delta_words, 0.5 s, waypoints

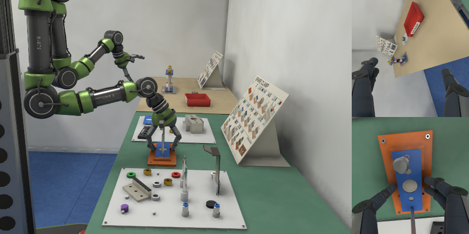R -33 449 1124, -2 100 0, -100 -2 -1, 58, tips 0 -39 145, 12 37 146, -12 37 146. L -213 256 1801, 55 50 67, -32 87 -38, 126, tips 0 75 145, 12 -74 147, -12 -74 147. Base. Camera 1282, 1 28 96, 100 -4 0

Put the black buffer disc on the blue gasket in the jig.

R left 1 up 18 near 1 tipright 1 open 1t500500500i500500500m500500500 L right 0 B500500500
